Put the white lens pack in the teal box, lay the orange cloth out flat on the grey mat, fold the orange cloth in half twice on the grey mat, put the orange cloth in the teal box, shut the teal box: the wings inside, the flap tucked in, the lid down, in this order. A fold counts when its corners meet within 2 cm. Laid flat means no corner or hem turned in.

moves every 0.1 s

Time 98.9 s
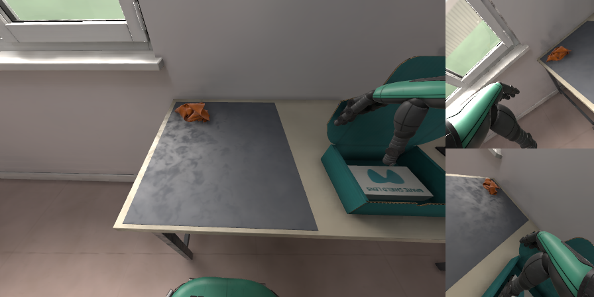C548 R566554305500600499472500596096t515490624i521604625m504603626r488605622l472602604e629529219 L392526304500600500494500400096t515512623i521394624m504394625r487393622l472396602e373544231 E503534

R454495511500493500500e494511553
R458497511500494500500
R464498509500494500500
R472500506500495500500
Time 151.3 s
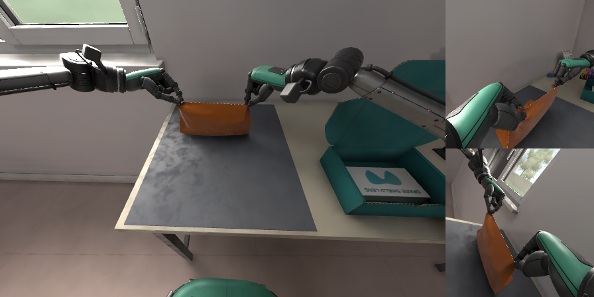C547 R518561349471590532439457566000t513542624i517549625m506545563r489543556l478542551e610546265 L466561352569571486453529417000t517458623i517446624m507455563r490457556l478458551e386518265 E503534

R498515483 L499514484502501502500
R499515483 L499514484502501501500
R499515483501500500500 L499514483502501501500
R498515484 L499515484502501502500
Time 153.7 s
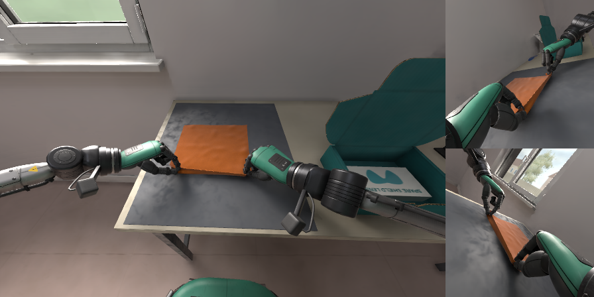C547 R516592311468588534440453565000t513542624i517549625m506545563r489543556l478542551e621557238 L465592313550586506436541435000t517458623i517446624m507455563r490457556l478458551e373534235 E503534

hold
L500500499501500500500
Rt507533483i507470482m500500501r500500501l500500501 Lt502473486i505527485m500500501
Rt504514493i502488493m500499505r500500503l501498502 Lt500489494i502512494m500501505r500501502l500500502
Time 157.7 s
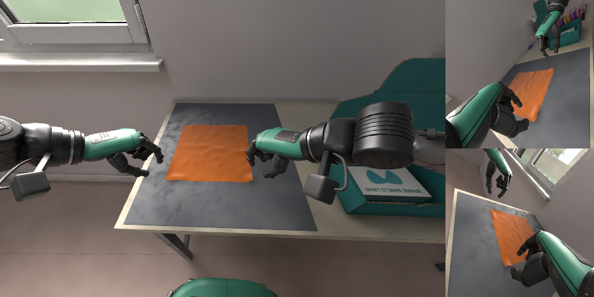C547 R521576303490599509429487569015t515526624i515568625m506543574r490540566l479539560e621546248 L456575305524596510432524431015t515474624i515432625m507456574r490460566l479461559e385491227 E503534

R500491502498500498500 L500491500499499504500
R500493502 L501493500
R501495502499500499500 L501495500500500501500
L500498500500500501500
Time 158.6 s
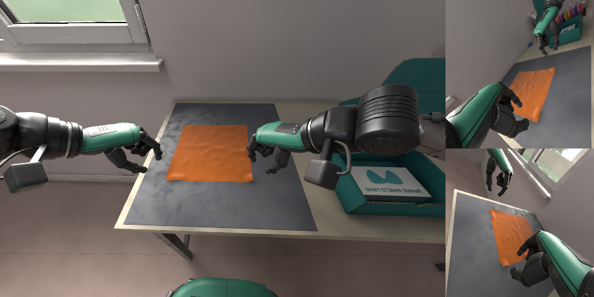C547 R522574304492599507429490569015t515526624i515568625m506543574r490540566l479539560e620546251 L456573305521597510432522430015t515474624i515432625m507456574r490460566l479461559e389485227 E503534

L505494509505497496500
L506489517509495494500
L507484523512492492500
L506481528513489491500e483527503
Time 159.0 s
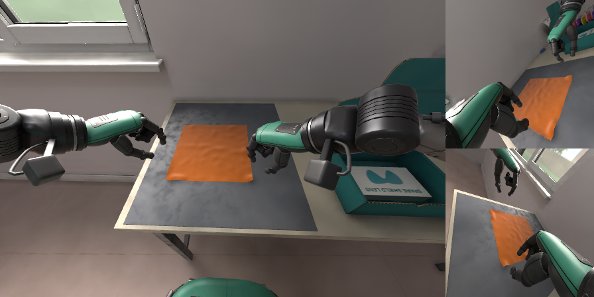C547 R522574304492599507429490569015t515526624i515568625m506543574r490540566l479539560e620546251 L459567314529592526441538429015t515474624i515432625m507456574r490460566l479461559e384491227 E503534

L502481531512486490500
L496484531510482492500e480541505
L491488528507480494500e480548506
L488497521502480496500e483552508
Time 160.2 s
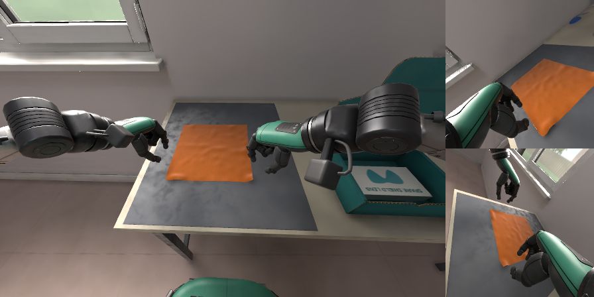C548 R522573304492599507429490569015t515526624i515568625m506543574r490540566l479539560e620545251 L459577314518598505472510405015t515474624i515432625m507456574r490460566l479461559e375548239 E503534

L511508478488510502500e509523508
L507502485493508501500e507514505
L504503491496505501500
hold
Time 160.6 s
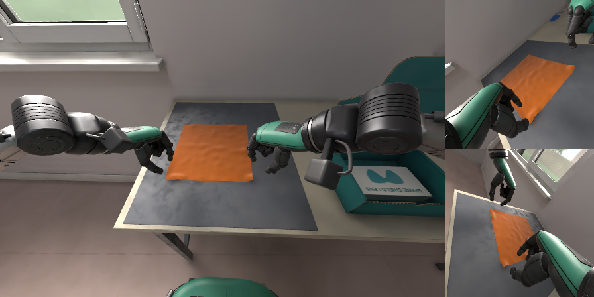C548 R522573304492599507429490569015t515526624i515568625m506543574r490540566l479539560e620545251 L462579309516599494462500408015t515474624i515432625m507456574r490460566l479461559e378556241 E503534

L500499500
hold
hold
R499501501500502500500t500502500i500497500 L500501500t500498500i500502500
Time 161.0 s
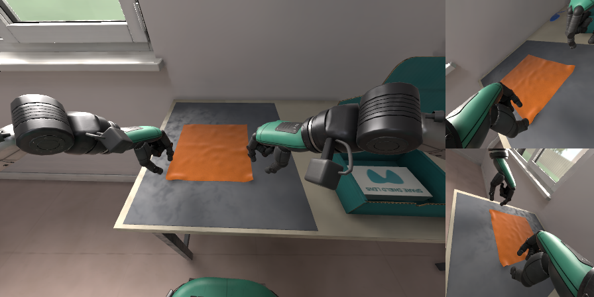C548 R522573304492599507429490570015t515526624i515568625m506543574r490540566l479539560e620545251 L462579308516599494462500408015t515474624i515432625m507456574r490460566l479461559e378556241 E503534

R499503502499505501500t500505499i500494499r500500499l500500499 L500503500t500494499i500505499
R498505502497507502500t500501500i500498500r501500500 L500506500t500498500i500501500
R497506502496509502500t500505499i500494499r500500499 L500507500t500495499i500503499
R497509503496511502500t501511497i502488496m500500497r500500498l500501498 L500508500t501489497i501510498m500500497r500500497l500499498
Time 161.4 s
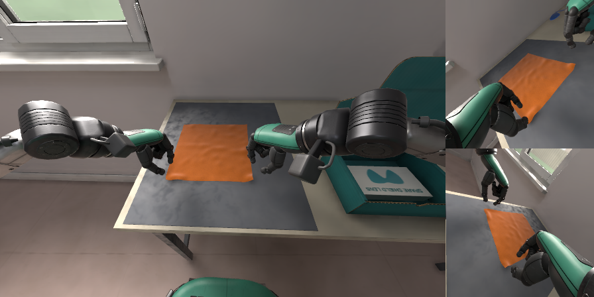C548 R521576305490599504438491578008t516530623i516563625m506543574r490540565l479539559e618547252 L462581309516599494462500408009t515469624i515435624m507456574r490460566l479461559e378556241 E503534

R497511503496513502500t499500500i500499500m500501500r499500500l500500501 L499509499499500499500t500499500i500499500m499500500r501500500l501500500
R497512502495513502500t499496501i499506501m500500501r500500501l500500501 L499510499t501496499i501504499m500500499r500500499l500500499
R497512502495513503500 L500510501500499500500t499508502i499494502m500500502r500500502l500500501
R497514502495514503500i499504501 L500510500m500500501l500500501
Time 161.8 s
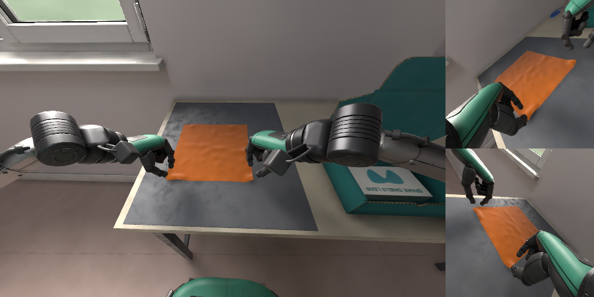C548 R519581306486599498455495589010t515529624i515565625m506543574r490540566l479539560e616550255 L462586309516598493463499407006t515468624i516437625m507456574r490460566l478461559e378557239 E503534

R498516502495514502500 L500509499r500500501
R499516501496511502500 L500509499
R500516500497508501500 L500510499
R500515500 L500509500
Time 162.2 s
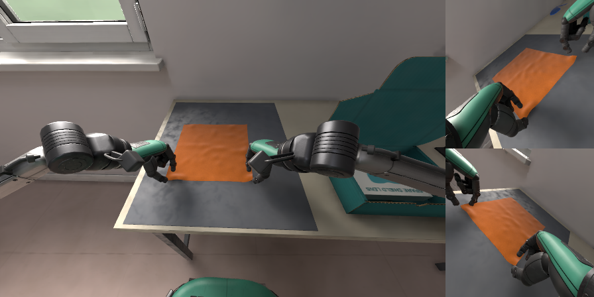C548 R519589306484599495469500595011t515528624i515565626m506543574r490540566l479539560e614554256 L462590308516598493463500407011t515472624i515435626m506456574r490460566l479461560e378557238 E503534

R500513500 L500508501
R500510500500500500500 L500506501
R501507500 L500504500
R501504500e501498499
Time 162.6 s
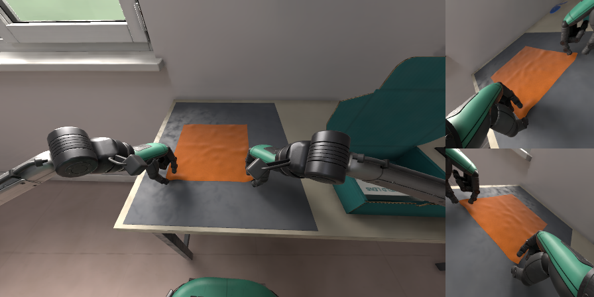C548 R519593306484599495469500595011t515528624i515565626m506543574r490540566l479539560e614556255 L462593309516598493463500407011t515472624i515435626m506456574r490460566l479461560e378558237 E503534

hold
hold
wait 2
R499500499 L500500500
R498502500 L502502500
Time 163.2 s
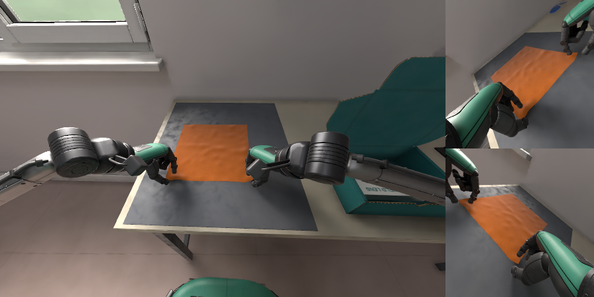C548 R519593306484599495469500595011t515528624i515565626m506543574r490540566l479539560e614555255 L461593309516598493463500407011t515472624i515435626m506456574r490460566l479461560e378558237 E503534

R497505501 L503505500
R498505502 L502504500
R499503501 L501503499
R500502500 L501502499
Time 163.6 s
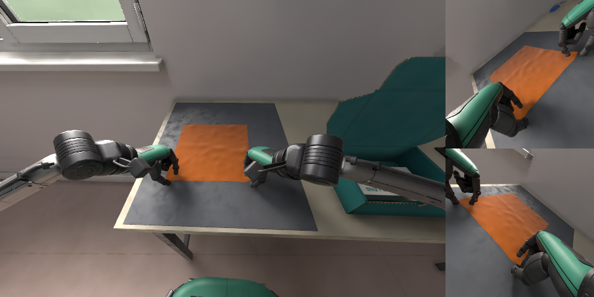C548 R518595307484599495469500595011t515528624i515565625m506543574r490540566l479539560e614556256 L462595309516598493463500407011t514472624i515435626m506456574r490460566l479461560e378559237 E503534

R500502499i500501500 L501503499
hold
Ri500501500 L500502500t501500500
R500502500
Lt501501500
hold
Rt501499501
Lt501500500
Ri500501501
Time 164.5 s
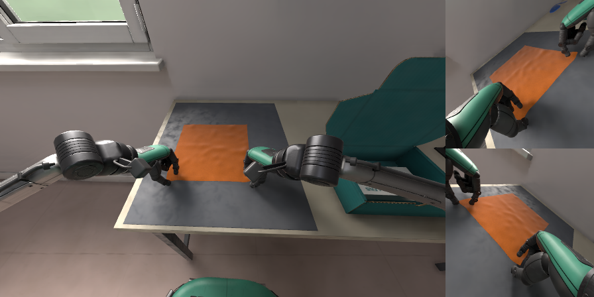C548 R518595307484599495469500595011t515529624i515565625m506543574r490540566l479539560e614556256 L462595309516598493463500407011t515472624i515435625m506456574r490460566l479461560e379560237 E503534

Rt500502500i500499500 Lt501498500i500503500
Rt500505500i500495500 L501502500t501495500i501505500
R499502501i500495500 L501502501i501505500
R499502502t500506500i500494500 L501502501t500496500i501506500
R499502502t500506500i501493500 Lt500496500i501507500
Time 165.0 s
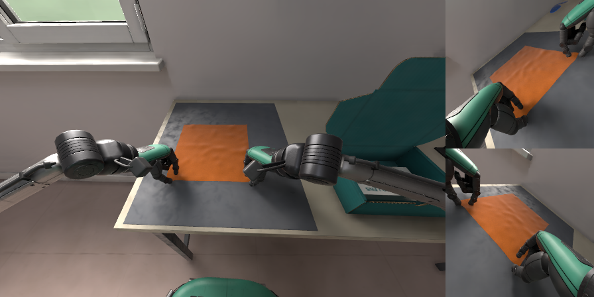C548 R518595308484599495469500595005t515533625i515562626m506543574r490540566l479539560e613556256 L463594309517598494463500407005t516467624i515438626m506456574r490460566l479461560e379560238 E503534

R499502501t500505500i501493500 L501502500i501507500
R500502501t500505500i501493500 L501502500t500496500i501508499
Rt500506499i501492499 L501502500t499496500i501509499
R499502500t500506499i501491498 L501502500t499496500i501509498
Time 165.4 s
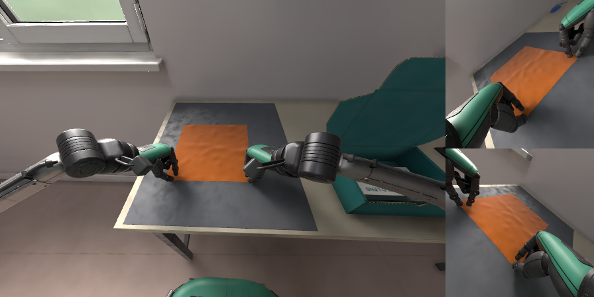C548 R518594309484599495469499595000t515539625i516557627m506543574r490540566l479539560e613556256 L463594310517598494463500407000t515463624i516443627m506456574r490460566l479461560e379561238 E503534

Rt500505500i501493498 L501502500t500496500i501503499
Rt500504500i500497499 Lt500495500i500501499
Rt500505500 Lt501495500
R500502500t500505500 Lt501494500
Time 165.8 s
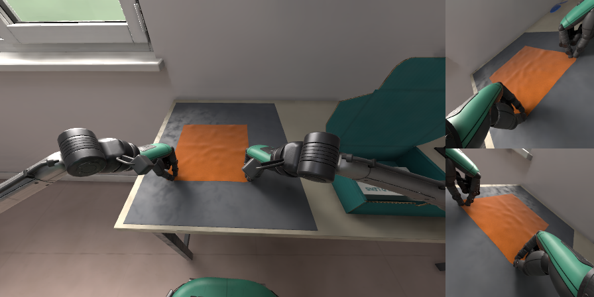C548 R517595309484599495469500595000t515543625i516554626m506543574r490540566l479539560e613557257 L463594310516598493463500407000t515461625i516446626m506456574r490460566l479461560e380562239 E503534

Rt501502499i501496499 Lt500493499
Rt501506497i502491497m500500498r500500499l500500499 Lt501496498i501502499
Rt501512496i502485495m500500497r500500497l501500497 L500502501t501491497i501507498m500500499r500500498l500500499
Ri502486495m500500497 Lt502487495i502511496m500500497r500500497l501500497
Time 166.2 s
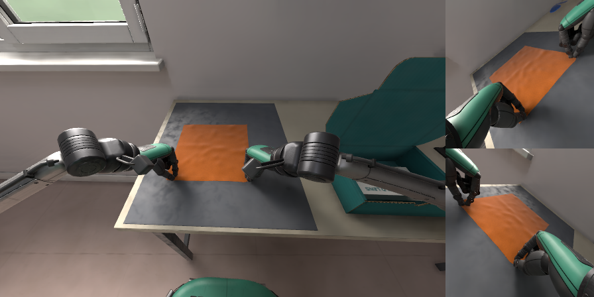C547 R517595309484599495469500595000t515543625i517552626m506543573r490540565l479539558e613557257 L463594310516598493463500407000t515459625i517447625m506456574r490460566l479461560e380562239 E503534

Rm500500497r500500497 Lr500500497
Rm500500497r500500497l501500497 Lm500500497r500500497l501499497
Rt501513495m500500497r500500497 Lm500500497r500500497l501500497
Rm500500497r500500497 Lm500500497r500500497
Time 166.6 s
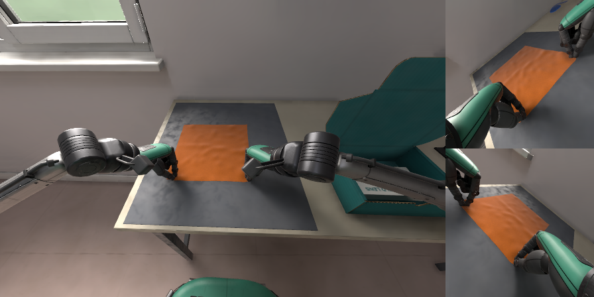C548 R517595309484599495469500595000t514544625i517552626m506543569r490540561l480539555e613557257 L463594310516598493463500407000t515458625i517448625m506456570r490460562l479460556e380562239 E503534

Rm500500497r500500497l500500498 Lm500500497r500500497l500500498
Ri502487495m500500497 Lm500500497r500499497l500500498
Rt502515495i503485494m500500497r500501498l500501498 Lt502487495i502510496m500500497
Rt503525490i505475488m500501498l500501499 Lt503477490i504520491m500500497l500499499
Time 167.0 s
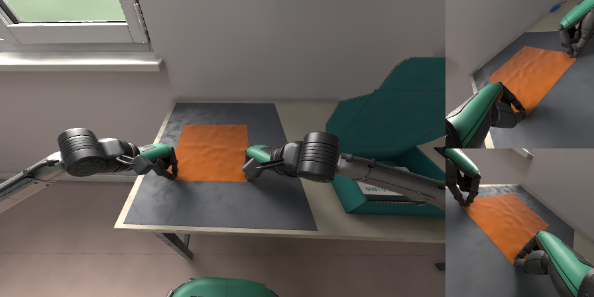C548 R517595309484599495469500595000t514544625i518551626m506543565r491540558l479540552e613557257 L463595310516598493463500407000t515458624i517448625m506456566r490459558l479461553e380562239 E503534

Rt505537481i507465479r499502499 Lt505466482i506531482m500499498r500499499
R500500501t505538480i506463477m500501499l500501499 L500499501t505464480i506532480m500499498r500499498l500499499
R501497502r499501499 L500497501i507532480l500499499
R501494502r500501499l500501499 L500494501r499499498l500499499
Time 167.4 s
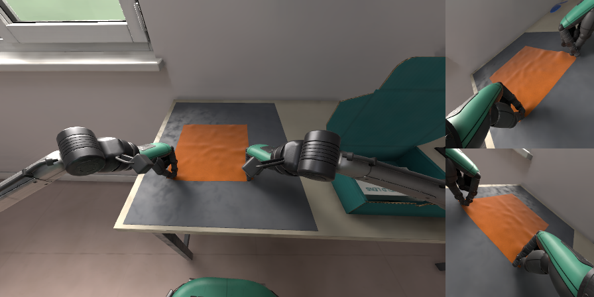C548 R518594309484599495469500595000t508552622i519538620m506546563r490542557l479541552e613556257 L463594310516598493463499407000t511456624i517450625m506455564r490458557l479459552e380561239 E503534

R500492501t511531483i505477483m500499499r500501499l500501499 L500492500t508466481m500500499l500499499
R500492500 L500492500l500499499
R500493500r500501499 L500493500
R500496501t509516492i502491495m500498500r500501500l500500501 L500495500r500499500
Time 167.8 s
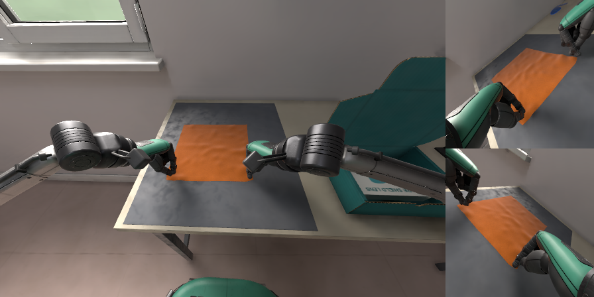C548 R518591309484599495469500595000t508553621i519537620m506547563r490543556l478542551e613555257 L463591310516598493463500407000t511456623i517450625m506455563r490457556l478458551e380561240 E503534

R500498500i502490494m501498501r500500501
Rm501498502
Rt507491503i498512504m500498504r500499503l501499503 L500500500
R500500500t509519489i503484490m500498505r500499503
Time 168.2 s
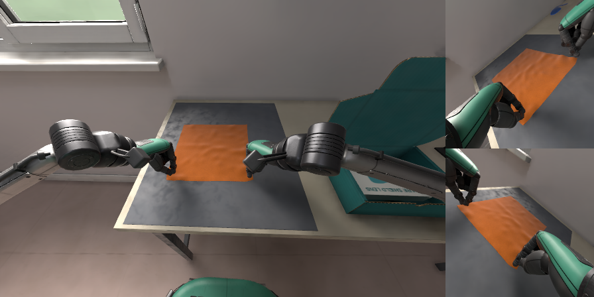C548 R518591309484599495469500595000t509551621i519539621m506545564r490542559l478541553e613555257 L463590310516598493463500407000t511456623i517450625m506455563r490457556l478458551e380561240 E503534

Rt511526485i505479486m500499502r500500501l501499501
Ri505479486m500500499r500501498l500500499
Rt510524486l500501498 L500501500
Ri504483488m500500499r500501497
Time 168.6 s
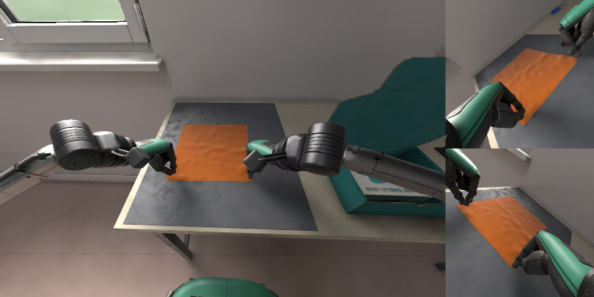C548 R518591309484599495469500595000t509555619i520535619m506546564r490543558l478541552e613555257 L463591310516598493463500407000t511456623i517450625m506455563r490457556l478458551e380561240 E503534

Rm500499499l500501498
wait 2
Rm501499499 Lt507471486i505526486
Lt506481492i502512495m500502508
Lt503510502i500485503m499499531r500501502l500501501
Rm500499499 Lt500539503i502459503m499471556r500502504l501502504
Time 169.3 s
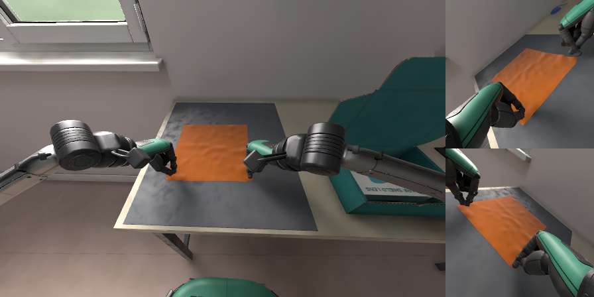C548 R518591309484599495469500595000t509555619i520535619m507546564r490543556l478542551e613555257 L463591310516598493463500407000t513456624i517446626m506458573r490457556l478458551e380561240 E503534

Lt499550501i503452500m500447552r500502507l501503504
Lt502542499i505462497m501441530r500501504l501502507
Rt510521488 Lt503526496i503481496
Li504492498m501482500r500500502
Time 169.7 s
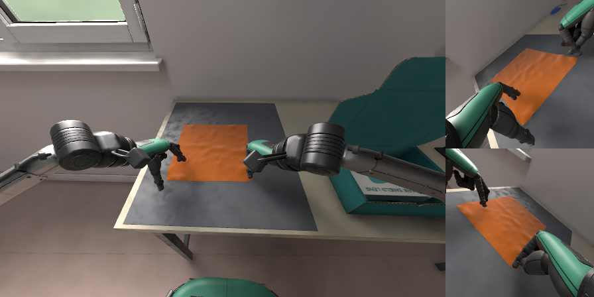C548 R518591309484599495469500595000t509555619i520535619m506546564r490543556l478542551e613555257 L463591310516598493463500407092t514506625i521399626m506400625r490459562l479461558e380561240 E503534

Lm500494500
Rt509517491i503487491 Lt500503499r500500502l500500501
Rt508510496i500498499m500499503 Lr500500502
Rt502483506i498527509m499496525r500499502l500500501
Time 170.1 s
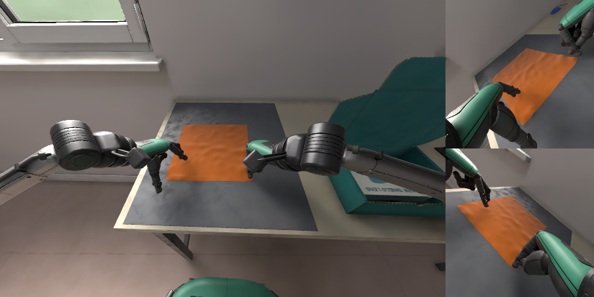C548 R518591309484599495469500595000t509555619i519536619m506546564r490543556l478542551e613555257 L463591310516598493463500407096t515512623i524396625m506394625r490459564l479461559e380561240 E503534

Rt503454508i500554509m498520554r500498504
Rt503440504i503562504m499553557r500498507l501498505 Lr500501501
Rt503457501i505543499m500557537r500499504
Rt504471496i504517497m502538510l500499504
